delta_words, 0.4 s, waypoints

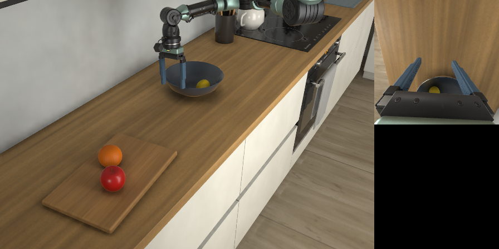R -50 715 1319, 3 99 -17, -80 12 59, 80. Camera 845, 0 56 83, 100 0 0

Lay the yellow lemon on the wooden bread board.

R right 78 down 5 away 145 tipaway 1 ccw 12 tipright 4
